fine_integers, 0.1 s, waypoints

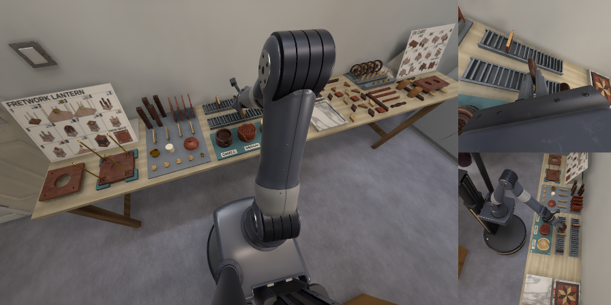R 643 -44 968, 78 -6 -62, 41 -71 58, 8. Base. Head -12 57. Camera 9 139 1486, 53 -11 -84, -20 -98 0
64296,-4357,96793,23563,9274,10940,791,0,0,0,-2024,10007

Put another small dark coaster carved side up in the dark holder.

60132,-1984,95901,21380,11160,11079,0,-22,6,0,-2087,9985
